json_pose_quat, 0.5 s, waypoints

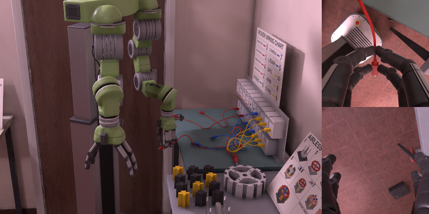R 297 -618 264, 0 0 -100, 100 7 0, 126, tips 18 -74 147, 18 74 147, -18 74 147, -18 -74 147. L 260 3 46, -1 0 -100, 75 -66 -1, 0, tips 19 5 148, 18 -6 148, -18 -12 147, -18 11 147. Base. Camera 847 -1629 918, -33 87 -37, 93 36 1
{"right": {"position": [0.297, -0.618, 0.264], "rotation": [0.001, -0.682, -0.732, 0.000], "gripper": 0.126, "thumb": [0.018, -0.074, 0.147], "index": [0.018, 0.074, 0.147], "middle": [-0.018, 0.074, 0.147], "ring": [-0.018, -0.074, 0.147]}, "left": {"position": [0.260, 0.003, 0.046], "rotation": [0.003, -0.911, -0.413, 0.003], "gripper": 0.000, "thumb": [0.019, 0.005, 0.148], "index": [0.018, -0.006, 0.148], "middle": [-0.018, -0.012, 0.147], "ring": [-0.018, 0.011, 0.147]}, "base": [0.000, 0.000, 0.000]}

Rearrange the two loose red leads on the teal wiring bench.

{"right": {"position": [0.297, -0.618, 0.265]}, "left": {"position": [0.318, -0.028, 0.054], "rotation": [0.001, -0.822, -0.569, -0.001], "thumb": [0.019, -0.028, 0.125], "index": [0.018, 0.037, 0.113], "middle": [-0.018, 0.033, 0.116], "ring": [-0.018, -0.033, 0.115]}}
